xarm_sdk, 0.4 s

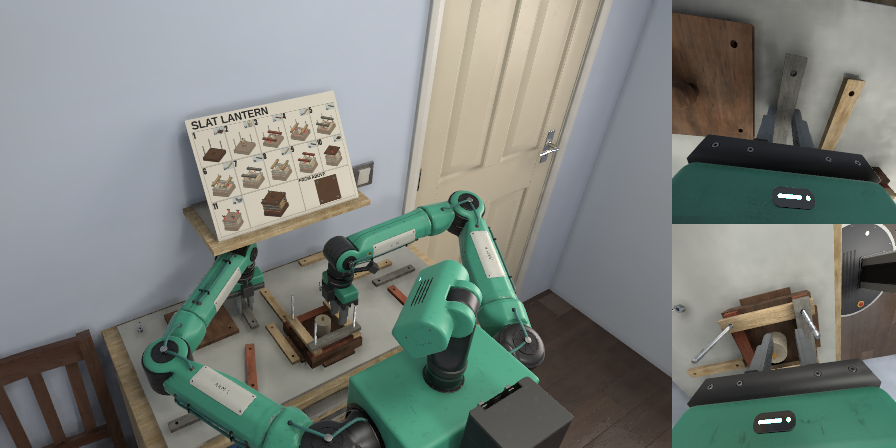R 460 -30 105, -1 -1 -100, -100 5 1, 33. L 679 147 36, 1 0 -100, -6 -100 0, 23. Base. Camera -385 572 1139, 67 -46 -58, -54 -84 4
right.set_servo_cartesian([459.5, -30.0, 104.6, 179.4, -0.5, -92.8])
right.set_gripper_position(254)
left.set_servo_cartesian([678.6, 147.0, 35.6, 179.9, -0.3, -3.3])
left.set_gripper_position(177)
base.move(0.0, 0.0, 0.0)

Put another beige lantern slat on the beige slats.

right.set_servo_cartesian([518.4, -120.9, 78.2, 180.1, -0.3, -92.8])
right.set_gripper_position(316)
left.set_servo_cartesian([591.7, 143.2, 48.7, 180.6, -3.1, -18.1])
left.set_gripper_position(0)
